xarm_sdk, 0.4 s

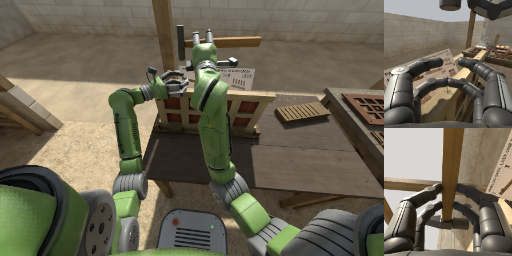R 601 26 1210, 99 13 4, 5 -9 -99, 19, tips 20 -15 146, 18 20 146, -18 15 144, -18 -17 147. L 603 90 1070, 59 -81 1, -81 -59 0, 23, tips 18 23 140, 18 -16 136, -18 -6 130, -18 6 130. Base. Head 6 53. Camera 107 9 1402, 60 6 -80, 10 -99 0
right.set_servo_cartesian([601.3, 25.7, 1210.2, -87.7, -5.4, -82.9])
right.set_gripper_position(127)
right.move_thumb(19.7, -14.9, 146.1)
right.move_index(18.4, 20.0, 146.3)
right.move_middle(-18.4, 14.8, 144.2)
right.move_ring(-18.4, -16.6, 147.2)
left.set_servo_cartesian([602.8, 89.7, 1070.4, -8.6, -89.7, 134.5])
left.set_gripper_position(156)
left.move_thumb(18.4, 23.5, 140.4)
left.move_index(18.4, -15.7, 136.3)
left.move_middle(-18.4, -5.7, 130.3)
left.move_ring(-18.4, 5.8, 130.3)
base.move(0.0, 0.0, 0.0)
head.move(5.8, 52.7)

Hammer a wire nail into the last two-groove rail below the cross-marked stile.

right.set_servo_cartesian([601.0, 25.5, 1211.2, -87.6, -5.1, -82.9])
right.set_gripper_position(25)
right.move_thumb(19.2, 14.3, 130.1)
right.move_index(15.4, -26.0, 115.3)
right.move_middle(-21.4, -25.2, 119.3)
right.move_ring(-21.4, 27.4, 116.3)
left.set_servo_cartesian([602.8, 89.1, 1059.6, -15.2, -89.8, 141.0])
left.move_thumb(18.4, 22.6, 140.5)
left.move_index(18.4, -16.0, 136.4)
left.move_middle(-18.4, -3.7, 129.2)
left.move_ring(-18.4, 3.8, 129.3)
base.move(-0.1, 0.1, 0.0)
